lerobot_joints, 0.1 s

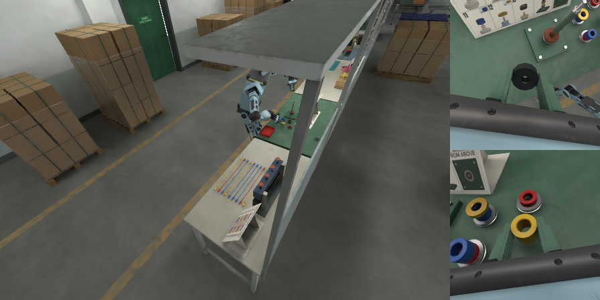R joints 48 70 -78 132 -17 -60 -87, 418 -295 868, 84 2 -54, 3 -100 0, 36. L joints 101 53 -73 122 85 -74 18, 461 156 1084, 31 -38 -87, -77 -64 0, 38. Torso joints 476. Base. Camera 441 -2267 2272, -28 67 -69, 94 32 -7
{"right_j1.pos": 48.2, "right_j2.pos": 69.9, "right_j3.pos": -78.5, "right_j4.pos": 131.8, "right_j5.pos": -17.3, "right_j6.pos": -60.4, "right_j7.pos": -86.6, "right_grip.pos": 33, "left_j1.pos": 101.0, "left_j2.pos": 53.3, "left_j3.pos": -73.4, "left_j4.pos": 121.8, "left_j5.pos": 84.5, "left_j6.pos": -74.2, "left_j7.pos": 18.2, "left_grip.pos": 35, "t1.pos": 475.6, "forward.pos": 0.0, "left.pos": 0.0, "turn_left.pos": 0.0}

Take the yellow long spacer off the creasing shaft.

{"right_j1.pos": 46.8, "right_j2.pos": 69.1, "right_j3.pos": -78.8, "right_j4.pos": 130.0, "right_j5.pos": -19.6, "right_j6.pos": -60.0, "right_j7.pos": -85.0, "right_grip.pos": 0, "left_j1.pos": 101.0, "left_j2.pos": 53.4, "left_j3.pos": -73.4, "left_j4.pos": 121.8, "left_j5.pos": 84.5, "left_j6.pos": -74.2, "left_j7.pos": 18.2, "left_grip.pos": 30, "t1.pos": 475.6, "forward.pos": 0.0, "left.pos": -0.1, "turn_left.pos": 0.0}
